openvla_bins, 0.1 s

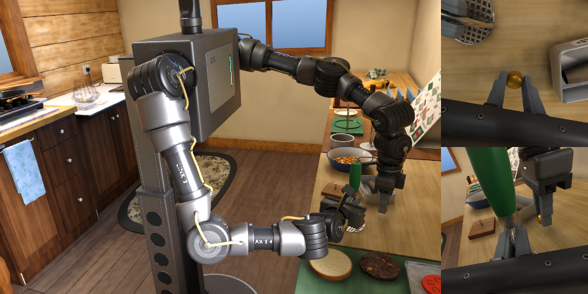R 396 157 983, 66 -21 73, 76 21 -62, 5. L 494 180 1011, 7 92 39, 56 -36 74, 25. Base. Camera 632, -7 -92 -39

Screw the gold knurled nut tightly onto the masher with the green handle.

128 128 128 128 128 128 0 124 113 120 128 130 128 35 128 128 128
